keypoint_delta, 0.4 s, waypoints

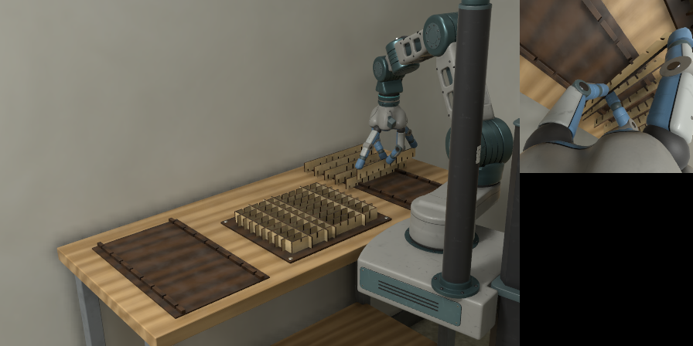R 333 699 1825, 0 100 0, -64 0 77, 0, tips 0 -7 156, 117 0 144, 0 9 157, -117 0 144. Base. Camera 776, -2 37 93, 100 4 0

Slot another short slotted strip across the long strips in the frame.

R431497433507501506488500494t500528479i493500505m500459461r507500505 B500500500
